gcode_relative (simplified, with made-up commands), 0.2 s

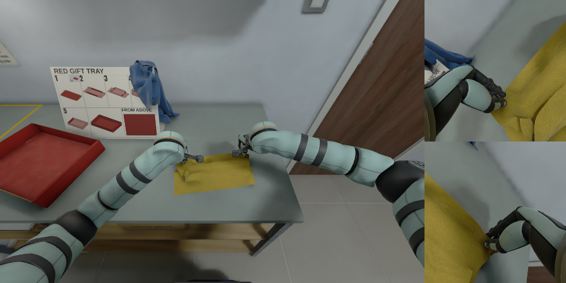R 580 -116 826, 0 0 -100, 99 15 0, 0, tips 12 28 105, 19 39 104, 3 40 106. L 547 106 825, 0 0 -100, -100 -8 0, 0, tips 12 -27 105, 19 -38 104, 4 -39 106. Base. Head 0 36. Camera 178 0 1315, 68 0 -73, 0 -100 0

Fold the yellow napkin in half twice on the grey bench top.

T1 G91 G1 X-5.4 Y-0.2 Z5.8 A0.0 B0.0 C-0.2 S0.0
T2 G91 G1 X-3.3 Y-0.4 Z6.9 A0.0 B0.0 C-0.5 S0.0
